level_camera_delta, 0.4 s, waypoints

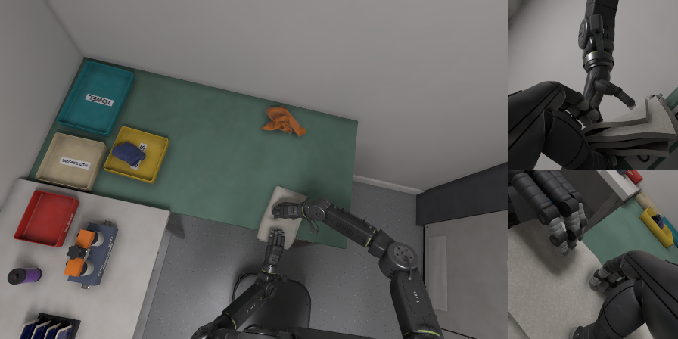R 253 1186 176, -2 100 0, -100 -2 8, 53, tips 12 7 104, 18 72 105, 3 73 105, -11 73 103, -23 73 92. L 227 1182 99, 12 45 88, -20 88 -42, 43, tips 12 -11 104, 18 -67 105, 3 -66 105, -10 -69 102, -23 -72 92. Base. Camera 1213, 10 95 30, 99 -11 0

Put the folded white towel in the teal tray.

R500501500500500500502t499498500i500501500m500501500r500500500l500499500 L500500500500500500487t500494500i500508500m500508500r500508500l501496499 B500500500
